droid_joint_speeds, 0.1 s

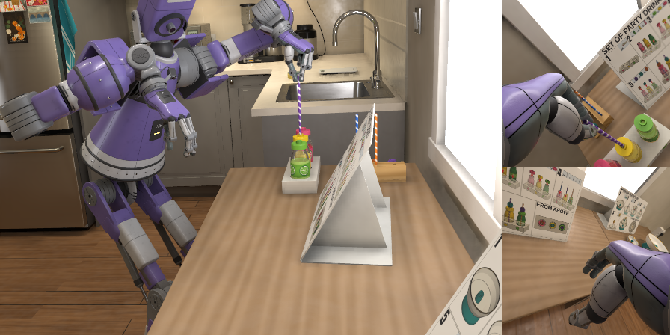R joints 71 79 -23 142 -114 95 -115, 405 -289 227, -1 0 -100, 97 -24 -1, 67, tips 15 6 125, 24 88 126, 7 88 125, -10 40 66. L joints 150 65 -91 131 83 -93 73, 437 217 320, 0 0 -100, -99 -16 0, 0, tips 16 -34 125, 17 -52 126, 6 -46 62, -11 -43 56. Torso joints 396. Base. Camera 1312 -1229 548, -57 77 -28, 81 58 -6

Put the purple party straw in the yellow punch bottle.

[-0.04, 0.02, -0.01, 0.00, -0.02, -0.04, 0.01, 0.30, 0.000, 0.000, 0.000, 0.000, 0.000, 0.000, 0.000, 0.000, 0.000, 0.000, 0.000, 0.000, 0.18, 0.01, -0.29, 0.05, -0.02, 0.13, 0.05, 1.00, 0.000, 0.000, 0.000, 0.000, 0.000, 0.000, 0.000, 0.000, 0.000, 0.000, 0.000, 0.000, 0.008, 0.000, 0.000, 0.00]
